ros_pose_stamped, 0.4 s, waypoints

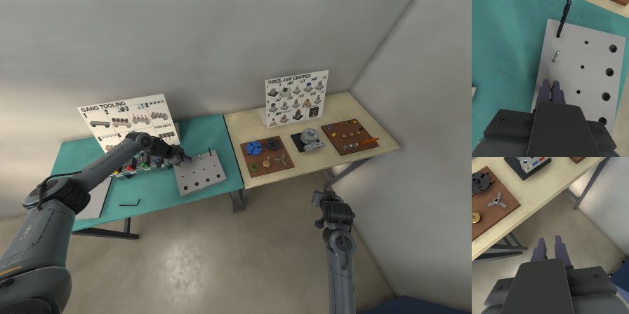R 531 -294 984, 61 -11 -79, -4 -99 11, 20. L 572 378 916, 30 -40 -87, -80 -61 1, 9. Base. Head 15 60. Camera 225 17 1675, 49 13 -86, 26 -97 0
right_pose: {position: {x: 0.5313, y: -0.2943, z: 0.9837}, orientation: {x: 0.945, y: -0.001, z: 0.320, w: 0.058}}
right_gripper: {position: 0.0203}
left_pose: {position: {x: 0.5717, y: 0.3781, z: 0.9160}, orientation: {x: 0.866, y: -0.428, z: 0.231, w: 0.117}}
left_gripper: {position: 0.0085}
base: {forward: 0.0000, left: 0.0000, turn_left: 0.000}
head: {pan: 0.260, tilt: 1.039}

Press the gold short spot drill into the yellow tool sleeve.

right_pose: {position: {x: 0.5314, y: -0.2945, z: 0.9843}, orientation: {x: 0.945, y: -0.001, z: 0.320, w: 0.058}}
left_pose: {position: {x: 0.5319, y: 0.3852, z: 0.9541}, orientation: {x: 0.822, y: -0.515, z: 0.242, w: 0.028}}
left_gripper: {position: 0.0000}
base: {forward: -0.0001, left: 0.0001, turn_left: 0.000}
